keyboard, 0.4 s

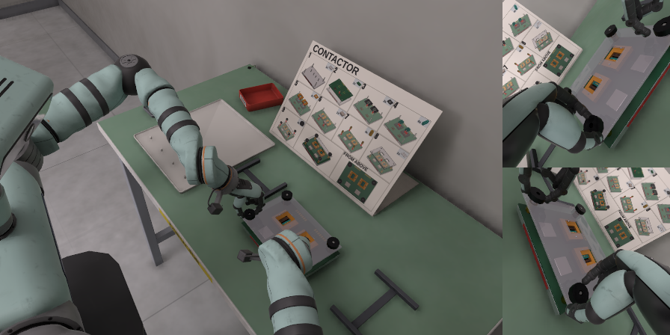R 89 729 440, 0 100 0, 48 0 88, 21, tips 13 16 104, 13 63 105, 5 36 62. L -5 726 581, 0 100 -2, -94 -1 -35, 11, tips 11 -23 104, 13 -56 105, 5 -38 53. Base. Camera 1647, 0 70 71, 100 0 0

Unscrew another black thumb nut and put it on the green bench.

L> q34 x11
